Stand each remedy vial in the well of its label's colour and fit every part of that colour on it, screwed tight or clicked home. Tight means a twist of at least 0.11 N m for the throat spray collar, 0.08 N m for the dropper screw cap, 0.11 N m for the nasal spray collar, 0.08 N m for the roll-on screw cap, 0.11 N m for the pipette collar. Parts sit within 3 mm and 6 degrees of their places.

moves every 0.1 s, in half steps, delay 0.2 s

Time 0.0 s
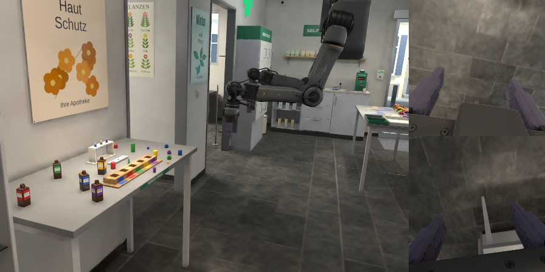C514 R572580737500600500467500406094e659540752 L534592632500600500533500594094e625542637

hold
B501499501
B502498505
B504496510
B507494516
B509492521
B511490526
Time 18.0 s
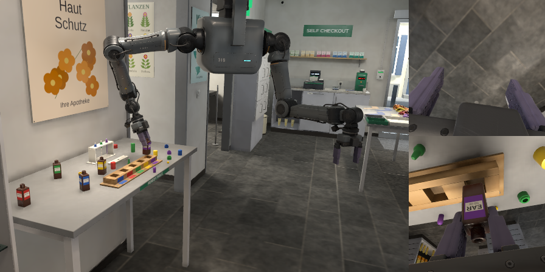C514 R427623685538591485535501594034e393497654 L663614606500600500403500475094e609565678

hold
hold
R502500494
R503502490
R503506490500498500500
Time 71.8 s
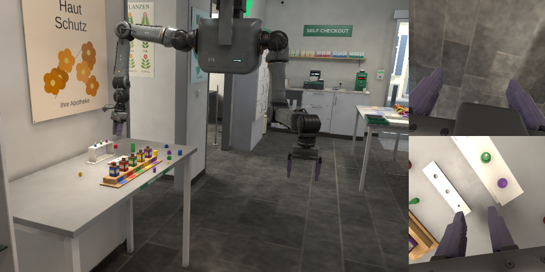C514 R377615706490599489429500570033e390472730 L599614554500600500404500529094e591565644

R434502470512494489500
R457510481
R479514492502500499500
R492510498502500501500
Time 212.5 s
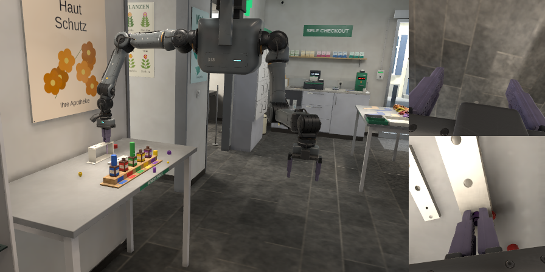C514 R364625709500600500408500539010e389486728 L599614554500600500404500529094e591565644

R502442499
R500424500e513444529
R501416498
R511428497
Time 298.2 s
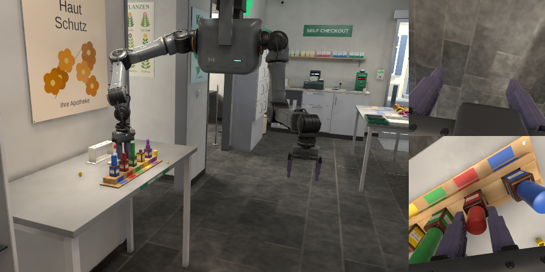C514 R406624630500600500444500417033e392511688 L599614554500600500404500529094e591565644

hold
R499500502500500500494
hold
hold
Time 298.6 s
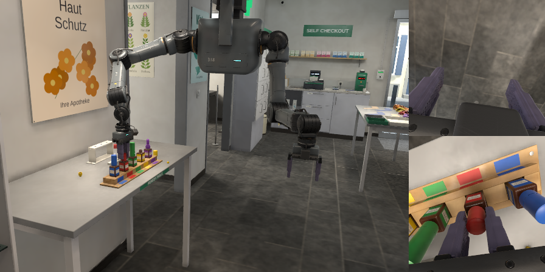C514 R406624630500600500452500412025e392510688 L599614554500600500404500529094e591565644

R498500499500504500500
R500500500500530500494
R500500500500564500500
R500500500500590500500
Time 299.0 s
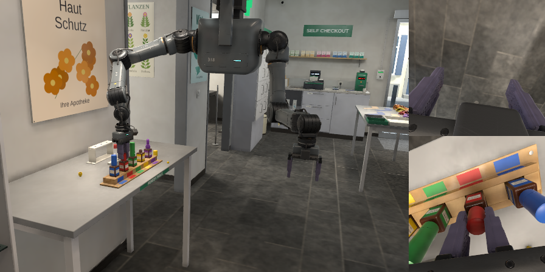C514 R406624630500600500449500414025e392510688 L599614554500600500404500529094e591565644

R500500500500606500500
R500500500500612500500
R500500500500614500500
R500500500502614501500e503508503
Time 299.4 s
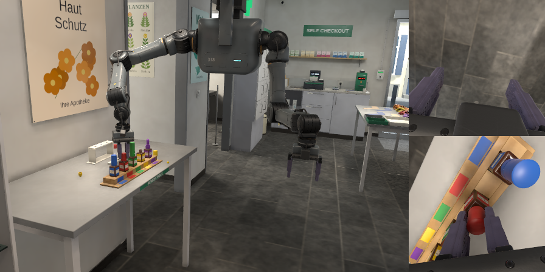C514 R406624630500600500402500479025e392513690 L599614554500600500404500529094e591565644

R500500500500612500500
R500500500500612500500
R500500500500614500500
R500500500500614500500
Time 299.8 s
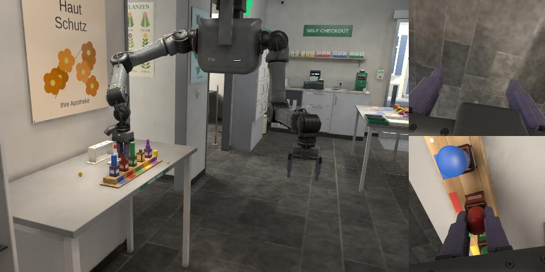C514 R406624630500600500421500561025e393515691 L599615554500600500404500529094e591565644

R500500500500612500500
R501500498500612500500
R501500498500614500500e504508501
R499500498500614500500
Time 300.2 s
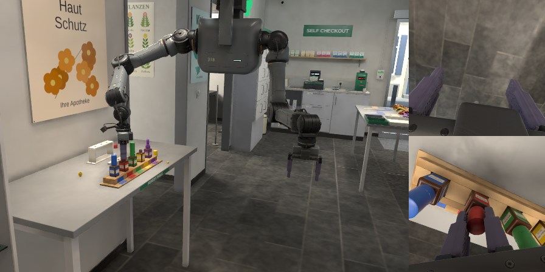C514 R406624630500600500495500600025e394518693 L599614554500600500404500529094e591565644

R498500499500614500500
R500500500500614500500
R498500499500616500500
R499500498500616500500
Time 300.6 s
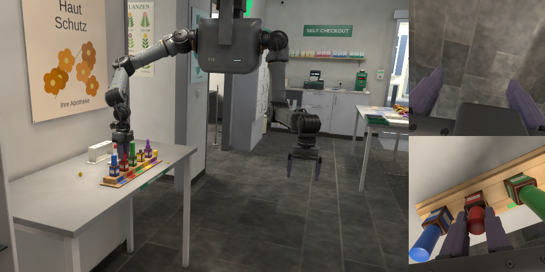C514 R406624630500600500572500569025e395521694 L599615554500600500404500529094e591565644

R501500498500616500500
R501500498499614502500
R498502499500616500500
R498502499500616500500e505510504
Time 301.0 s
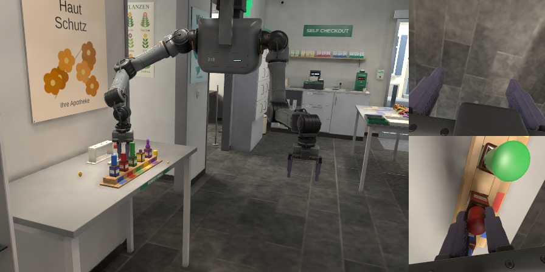C514 R406624630500600500600500501025e396523696 L599614554500600500404500529094e591565644

R500502500500614500500
R500500500500606500500
R501500502500592500515
R500502500500560500510
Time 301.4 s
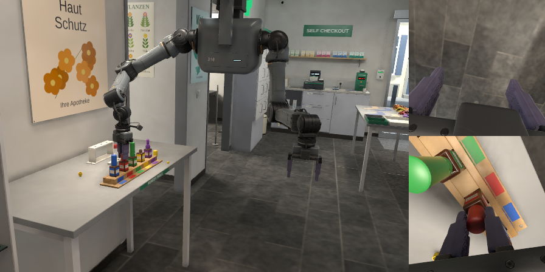C514 R406624630500600500566500425026e397526697 L599614554500600500404500529094e591565644

R500502500500524500500
hold
hold
R500500500
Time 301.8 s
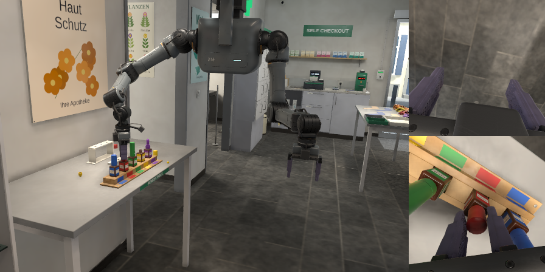C514 R406624630500600500536500407036e399528698 L599614554500600500404500529094e591565644

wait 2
R500488500500500500510
R500474500500498500500
R497456503500492500500
R495442511500486500500
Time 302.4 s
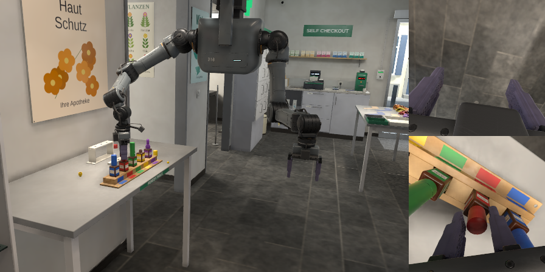C514 R406622630500600500536500407036e398527698 L599614554500600500404500529094e591565644

R488440534500472500500
R478448560500458500500
R470460583502438499500
R467470593502422499500
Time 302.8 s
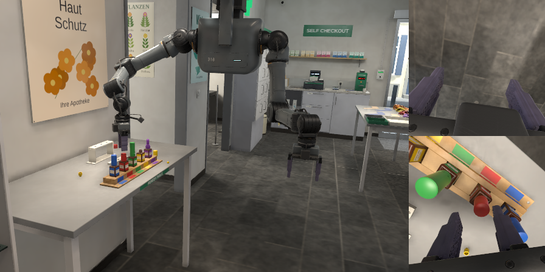C514 R405612633500600500547500412046e394521702 L599614554500600500404500529094e591565644

R468484597500414500500
R467498599500410500500
R465508598501408498500
R466516596501408498500
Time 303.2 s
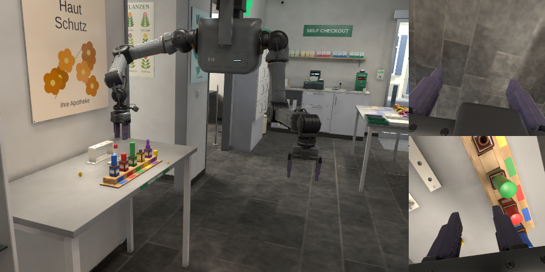C514 R398605653499600500586501450046e389502717 L599614554500600500404500529094e591565644

R466520596501408498500
R468522597500408500500
R465522598498408499500
R465522598498410499500
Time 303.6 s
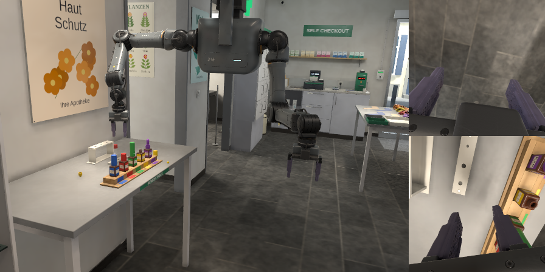C514 R391608675500600501598500517046e388483724 L599614554500600500404500529094e591565644

R464520596500410500500
R466520596500408500500
R465522598500408500500
R465522598500408500500
